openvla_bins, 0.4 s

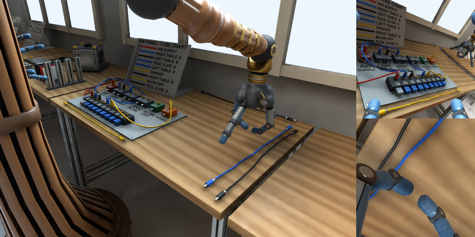R 251 42 880, 0 90 44, -65 -34 68, 16, tips 0 -18 163, 146 0 158, 0 18 162, -143 0 160. L -662 -279 1168, 98 -10 17, 5 -71 -70, 195, tips 0 110 179, 110 0 179, 0 -109 179, -109 0 179. Camera 505, 0 -90 -44

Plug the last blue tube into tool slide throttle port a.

144 152 127 128 110 119 21 128 128 128 128 128 128 128 128 128 128 128 128 128 128 128 128 128 128 255 128 128 128 128 128 128 128 128 128 128 128 128
